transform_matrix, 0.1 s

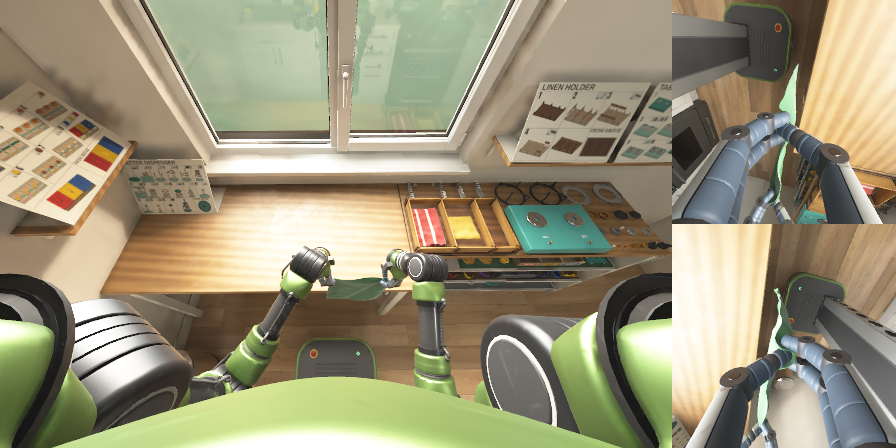R 348 -173 1056, -12 17 -98, -95 -31 6, 0, tips 0 2 143, 12 6 147, -12 4 147. L 350 22 1057, -16 -22 -96, 99 1 -16, 0, tips 0 1 145, 12 -2 147, -12 -5 147. Base. Head 0 58. Camera 101 0 1824, 53 0 -85, 0 -100 0
right matrix: 0.296 -0.948 -0.116 0.348 -0.935 -0.312 0.170 -0.173 -0.197 0.058 -0.979 1.056; gripper: 0.000; thumb: 0.000 0.002 0.143; index: 0.012 0.006 0.147; middle: -0.012 0.004 0.147
left matrix: -0.048 0.987 -0.156 0.350 0.976 0.014 -0.215 0.022 -0.210 -0.162 -0.964 1.057; gripper: 0.000; thumb: 0.000 0.001 0.145; index: 0.012 -0.002 0.147; middle: -0.012 -0.005 0.147
base: 0.000 0.000 0.000
head: -0.001 1.013

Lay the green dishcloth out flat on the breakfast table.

right matrix: 0.294 -0.949 -0.116 0.348 -0.935 -0.310 0.171 -0.173 -0.198 0.058 -0.979 1.039; thumb: 0.000 0.026 0.126; index: 0.012 -0.019 0.133; middle: -0.012 -0.020 0.133
left matrix: -0.049 0.986 -0.157 0.350 0.977 0.014 -0.215 0.021 -0.210 -0.164 -0.964 1.040; thumb: 0.000 -0.027 0.125; index: 0.012 0.022 0.133; middle: -0.012 0.019 0.133
